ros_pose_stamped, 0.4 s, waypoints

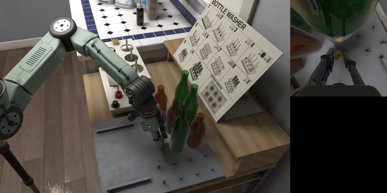R 725 -81 847, 26 -14 -95, -48 -88 0, 27. Base. Camera 526 -566 1582, 20 68 -70, 96 -27 1
pose: {position: {x: 0.7254, y: -0.0811, z: 0.8471}, orientation: {x: 0.958, y: -0.246, z: 0.146, w: 0.037}}
gripper: {position: 0.0273}
base: {forward: 0.0000, left: 0.0000, turn_left: 0.000}

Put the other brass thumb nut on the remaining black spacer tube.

pose: {position: {x: 0.6906, y: 0.0034, z: 0.9783}, orientation: {x: 0.956, y: -0.236, z: 0.156, w: 0.083}}
gripper: {position: 0.0230}
